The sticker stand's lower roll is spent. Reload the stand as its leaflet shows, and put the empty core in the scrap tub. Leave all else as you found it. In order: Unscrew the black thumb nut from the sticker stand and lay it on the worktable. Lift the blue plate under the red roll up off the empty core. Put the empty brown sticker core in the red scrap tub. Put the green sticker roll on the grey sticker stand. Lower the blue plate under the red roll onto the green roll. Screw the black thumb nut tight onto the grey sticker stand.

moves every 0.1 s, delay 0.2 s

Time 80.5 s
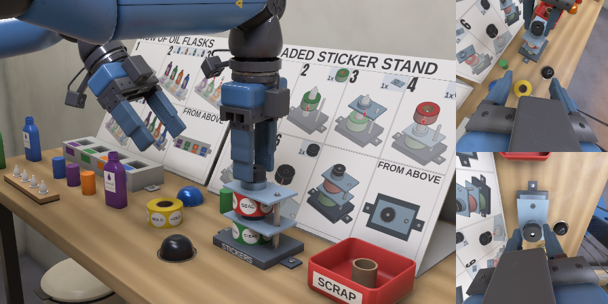C517 R509563423500600500441500419043e448494373 L476554439559574469455500411074e364516436

R500500499500442500500
R500499500500442500500
R500499500500442500500
R500500500500442500500
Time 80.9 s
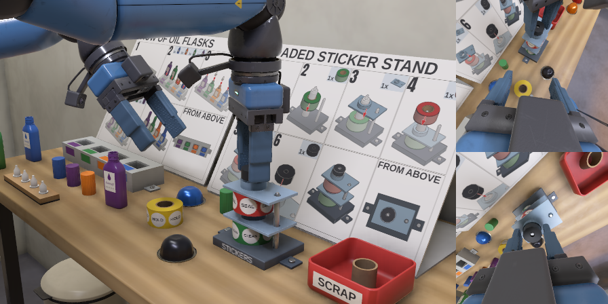C517 R509563423500600500526500403043e448495373 L476554439559574469455500411074e364516436

R500500500500442500500
R500500500500442499500
R500500500500443499500
R500500500500442500500
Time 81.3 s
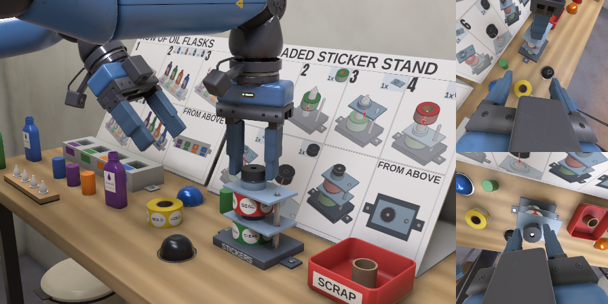C517 R509563423500600500591500459043e448494373 L476554439559574469455500411074e364516436

R500499500500442500500
R500500500500442500500
R500500500500442499500
R500499500500442499500
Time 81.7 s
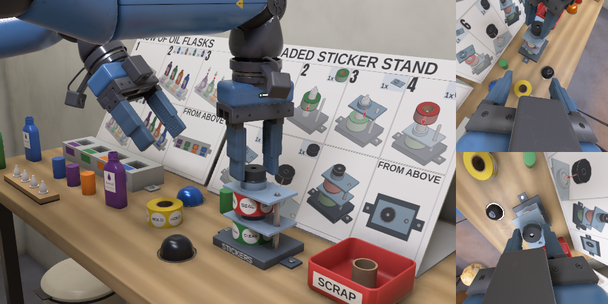C517 R509563423500600501589500545043e448494373 L476554439559574469455500411074e364516436

R499500499499442500500
R499500500499442500500
R500500500500446500487
R500500500501467500500
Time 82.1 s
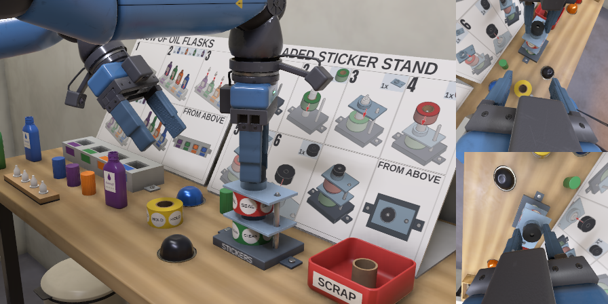C517 R509563423500600500511500599043e448494373 L476554439559574469455500411074e364516436

R500499500500489500500
hold
hold
hold
